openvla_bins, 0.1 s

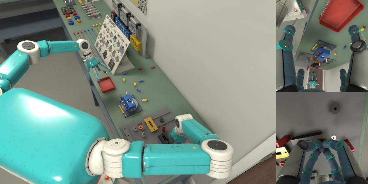R 210 274 1039, -3 63 77, -50 66 -56, 6, tips 0 -10 122, 10 0 122, 0 10 122, -10 0 122. L -255 -115 1231, 34 76 55, -15 -53 83, 126, tips 0 73 123, 73 0 123, 0 -73 123, -73 0 123. Base. Camera 1057, 3 -63 -77

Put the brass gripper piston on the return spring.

112 111 135 128 126 125 0 128 128 128 128 128 128 128 128 128 128 128 128 128 128 128 128 128 128 255 128 128 128 128 128 128 128 128 128 128 128 128 128 128 128
